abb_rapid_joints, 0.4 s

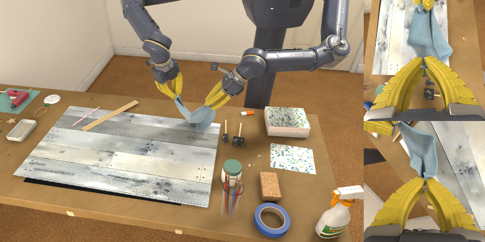R joints 35 87 -47 106 128 -96 14, 394 -548 946, -9 23 -97, 51 -83 -24, 1. L joints 63 -18 -82 70 88 -68 -5, 454 -415 924, -8 -62 -78, -97 24 -9, 1. Camera 1334 -637 1607, -76 10 -65, 14 99 -1
T_ROB_R: MoveAbsJ [34.7,86.6,-46.9,105.8,127.6,-96.3,13.8], vmax, fine, tool0;
T_ROB_R: g_MoveTo 0.9;
T_ROB_L: MoveAbsJ [63.3,-17.9,-82.2,69.6,88.4,-67.5,-5.1], vmax, fine, tool0;
T_ROB_L: g_MoveTo 0.8;

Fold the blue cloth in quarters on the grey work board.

T_ROB_R: MoveAbsJ [39.6,81.6,-42.3,98.3,125.5,-106.5,-8.4], vmax, fine, tool0;
T_ROB_R: g_MoveTo 0.3;
T_ROB_L: MoveAbsJ [68.3,-20.1,-76.9,61.9,93.6,-69.2,-13.8], vmax, fine, tool0;
T_ROB_L: g_MoveTo 0.3;
